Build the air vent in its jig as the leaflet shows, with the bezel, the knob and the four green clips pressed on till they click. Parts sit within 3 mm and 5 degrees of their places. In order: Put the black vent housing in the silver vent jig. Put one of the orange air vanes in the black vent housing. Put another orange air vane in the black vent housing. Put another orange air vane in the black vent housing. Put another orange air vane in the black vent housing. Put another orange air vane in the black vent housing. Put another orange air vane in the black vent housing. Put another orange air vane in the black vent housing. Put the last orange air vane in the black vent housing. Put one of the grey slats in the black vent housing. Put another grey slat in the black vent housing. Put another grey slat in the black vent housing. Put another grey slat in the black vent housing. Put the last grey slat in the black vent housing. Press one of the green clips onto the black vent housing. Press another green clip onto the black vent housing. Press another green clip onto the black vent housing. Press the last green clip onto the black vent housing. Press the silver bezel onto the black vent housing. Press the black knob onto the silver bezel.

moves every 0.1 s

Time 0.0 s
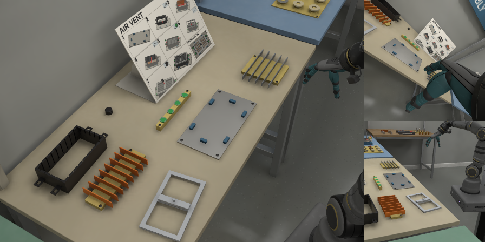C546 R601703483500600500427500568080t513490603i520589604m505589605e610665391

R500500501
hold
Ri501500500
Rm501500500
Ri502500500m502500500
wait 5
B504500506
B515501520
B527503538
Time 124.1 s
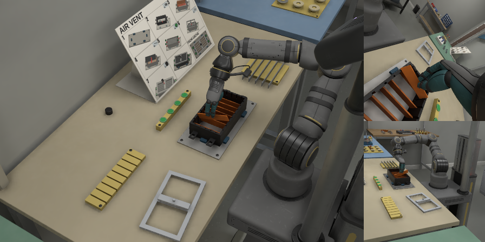C546 R525741498491600500456496410000t513536604i520548606m505545605e611695497

R500489499503501506500
R501494498506502511500
R502500498508503515500
R502503498509503516500
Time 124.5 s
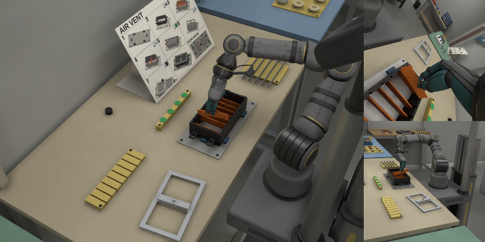C546 R525738498482598506455497411000t513536604i520548606m505545605e616696495

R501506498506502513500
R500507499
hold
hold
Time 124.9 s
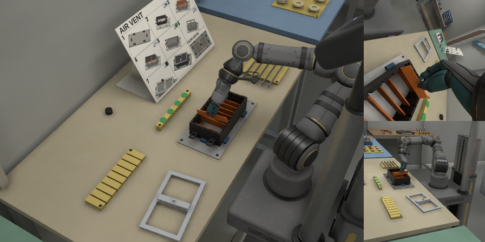C546 R525740497471595511454496412000t513536604i520548606m505545605e622699492

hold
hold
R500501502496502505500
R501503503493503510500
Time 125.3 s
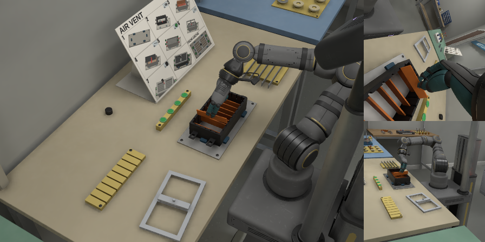C546 R525740497469595510453494412000t513536604i520548606m505545605e622700492

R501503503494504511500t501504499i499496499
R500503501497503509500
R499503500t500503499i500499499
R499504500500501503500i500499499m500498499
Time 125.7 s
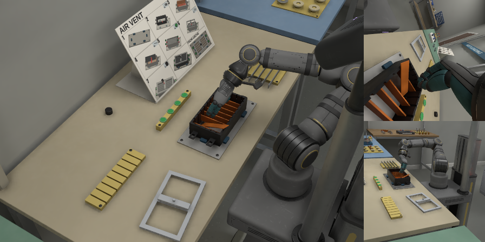C546 R525741498461592507451486414000t513538604i520546605m505545605e627705492

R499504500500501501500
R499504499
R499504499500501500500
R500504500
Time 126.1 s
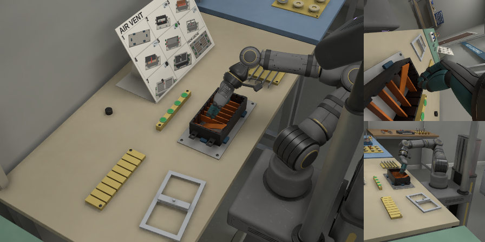C546 R525743497460591508451486414000t513538604i520546605m505544605e627706491

hold
hold
hold
hold
R499492500t500501499i500499500m500499499
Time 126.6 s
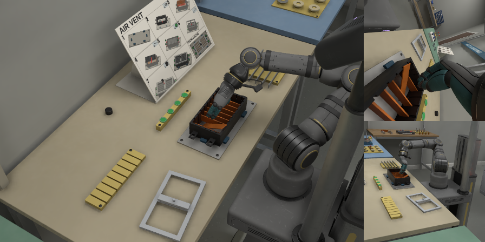C546 R525743497460591508450486414000t513538604i520546605m505544605e627706491

R499485500500500499500t500496500i500502500m500502500
R500480500500500496500t500491500i500505500m500506500
R500481499499499493500t500490501i500506501m500507501
R501486499498499489500i500504501
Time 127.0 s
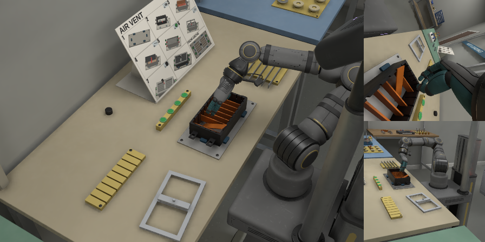C546 R525737497464593507450488414009t513529604i520551605m505550605e626703491

R501492498498499487500
R501496498497499486500m500501500
R501498497497499485500
R502499498497499485500
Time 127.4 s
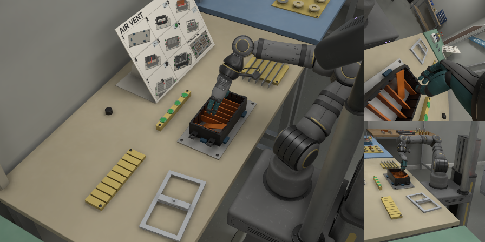C546 R526736496479598504450493414012t513527605i520552606m505552606e621698492

R502499498498499485500
R502500498498499486500
R502500498498499486500
R501500498498499489500
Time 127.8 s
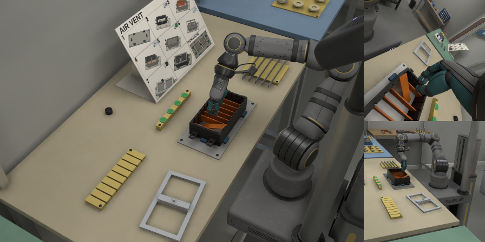C546 R528736496492600502450498414012t513527605i520552606m505552606e615693493

R501500499499500492500
R500500500499500495500
hold
hold
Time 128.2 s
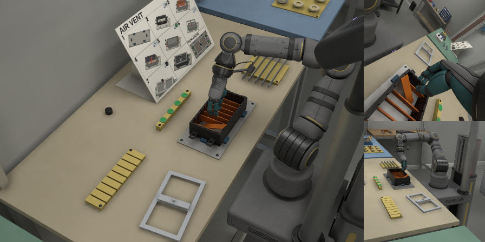C546 R528736495500600500450500414012t513527605i520552606m505552606e612691494

hold
hold
R500504500
R500508500
R501512501500500499500
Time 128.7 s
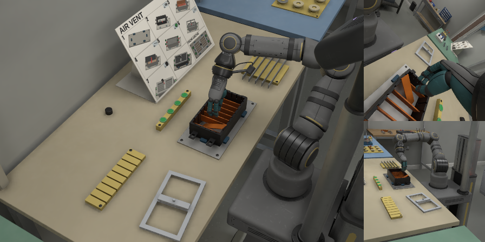C546 R528737495500600500450500413012t513527605i520552606m505552606e612691494

R501513501
R500512501
R500510501
R500507500
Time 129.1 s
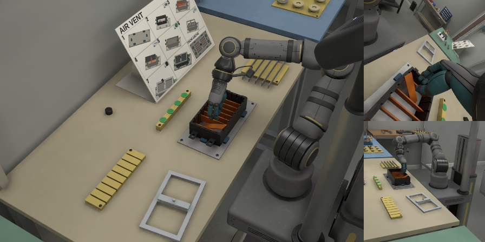C546 R528741495501600500450500413012t513527605i520552606m505552606e612692494

R500504500
hold
hold
Rt500504500i500496500m500497500
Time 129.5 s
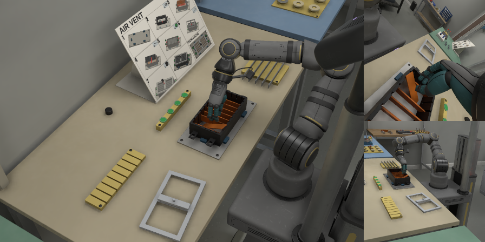C546 R529742495501600500450500413012t513527605i520551606m505552606e612692494

Rt500506500i500494500m500494500
R499500501t500506500i500493500
Rt500506500i500493500m500494500
Ri500497499m500498499
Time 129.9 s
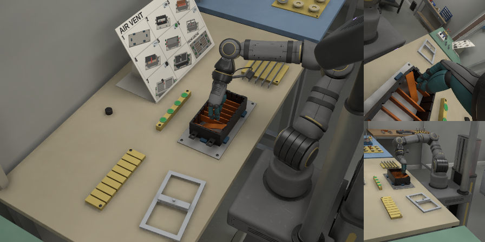C546 R528742496501600500450500413000t513533605i520545606m505546606e612692495

Rt500506498i499495498m500496498
Rt500507498i499496499m500496499
Rm500496499
R500499500
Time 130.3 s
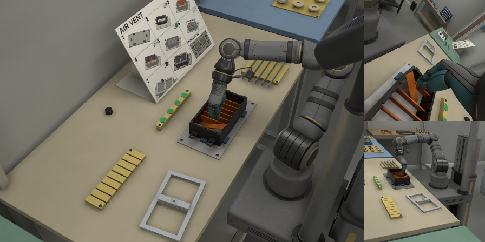C546 R528742496501600500450500413000t512536605i520542606m506543605e612692495

R500498500t501505498m500498499
R500497500
R499496500
R499495500t500506498
